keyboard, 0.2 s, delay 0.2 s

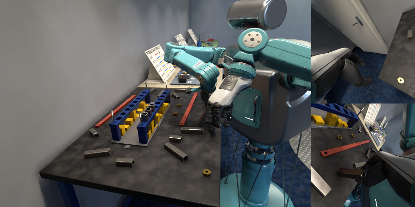R 212 407 849, 18 98 -2, 10 0 100, 9, tips 17 30 124, 16 64 125, 7 45 63. L 147 279 458, 0 100 0, 75 0 66, 28, tips 15 -17 124, 15 -76 126, 6 -43 74. Base. Camera 502, -3 39 92, 100 8 0

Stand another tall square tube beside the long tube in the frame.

R> a14 r26 w9 i1 q4 x9 thumb 1 5 -2 index 1 -4 -2 L> a9 f19 w18 i4 e1 j3
